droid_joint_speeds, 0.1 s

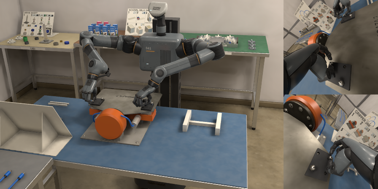R joints 70 93 -82 124 55 -54 71, 577 -303 121, -2 -1 -100, 99 -14 -2, 9, tips 17 28 107, 25 64 109, 6 44 74, -13 41 65. L joints 90 60 -92 114 75 -39 33, 574 14 124, 0 0 -100, -66 75 0, 8, tips 17 -29 107, 25 -63 109, 6 -43 73, -13 -40 65. Torso joints 586. Base. Camera 2227 517 990, -87 -27 -41, -28 96 -3

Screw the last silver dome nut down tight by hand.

[0.06, 0.12, 0.03, -0.23, 1.17, 0.75, -2.14, 0.91, 0.000, 0.000, 0.000, 0.000, 0.000, 0.000, 0.000, 0.001, 0.011, 0.000, 0.000, 0.000, -0.12, -0.18, 0.07, 0.25, -1.18, -1.13, 2.40, 0.92, 0.000, 0.000, 0.000, 0.000, 0.000, 0.000, 0.000, 0.000, 0.000, 0.002, 0.002, 0.011, 0.000, 0.000, 0.000, 0.00]
